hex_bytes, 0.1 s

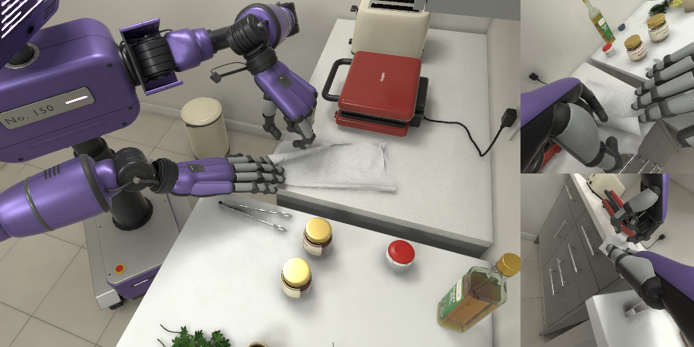R -168 894 613, 20 98 -4, 89 -17 43, 52, tips 97 182 131, 47 251 169, 8 268 178, -31 254 170, -70 215 149. L 26 799 770, 0 100 -1, -79 0 61, 24, tips 29 -46 196, 29 -117 198, 11 -76 130, -17 -71 113, -38 -69 101. Camera 1754, -6 78 63, 100 7 0

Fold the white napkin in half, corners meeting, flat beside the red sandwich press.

800800800800800800B248008008008008008008008008008008008008008008007E27DD7F48238288DFDBD80080080080080080080080080080180181A80880181F
